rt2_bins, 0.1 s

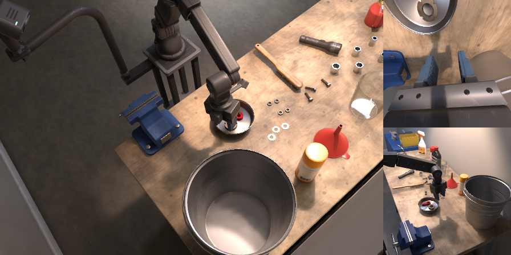R 491 -120 153, 13 1 -99, 94 31 13, 41. Camera 897 -462 1067, -44 24 -87, 62 78 -10

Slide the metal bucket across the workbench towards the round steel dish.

0 135 116 142 130 121 118 174
